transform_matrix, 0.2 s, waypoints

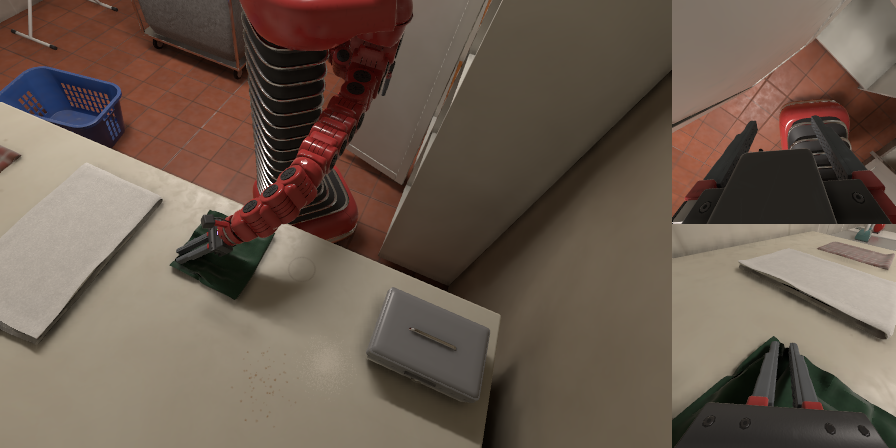R -562 -557 924, -84 14 -53, 16 99 0, 14. L 406 169 697, 0 0 -100, 0 -100 0, 80. Camera -451 -1032 1750, 29 45 -84, 92 -38 12
right matrix: -0.521 0.161 -0.838 -0.562 0.085 0.987 0.137 -0.557 0.849 0.000 -0.528 0.924; gripper: 0.014
left matrix: 1.000 0.000 -0.001 0.406 0.000 -1.000 0.002 0.169 -0.001 -0.002 -1.000 0.697; gripper: 0.080

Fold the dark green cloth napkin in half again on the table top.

right matrix: -0.522 0.160 -0.838 -0.562 0.085 0.987 0.136 -0.557 0.849 0.000 -0.529 0.924; gripper: 0.026
left matrix: 1.000 0.000 -0.002 0.406 0.000 -1.000 0.001 0.169 -0.002 -0.001 -1.000 0.697
